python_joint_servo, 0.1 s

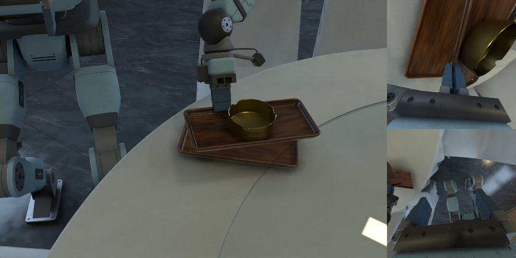R joints 91 5 -75 92 -89 105 -92, 504 86 343, 0 0 -100, 0 -100 0, 94. L joints 44 87 -68 127 44 -51 -33, 469 460 104, 54 1 -84, 84 1 54, 4. Torso joints 247. Camera 1198 258 678, -75 14 -65, 18 98 1
right.servo_j([1.583, 0.080, -1.312, 1.611, -1.547, 1.829, -1.607])
right.gripper.move(0.094)
left.servo_j([0.760, 1.513, -1.185, 2.224, 0.773, -0.896, -0.573])
left.gripper.move(0.004)
torso.move(0.247)

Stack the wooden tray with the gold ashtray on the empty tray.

right.servo_j([1.584, 0.081, -1.312, 1.612, -1.547, 1.829, -1.605])
left.servo_j([0.732, 1.570, -1.202, 2.274, 0.757, -0.831, -0.617])
left.gripper.move(0.000)
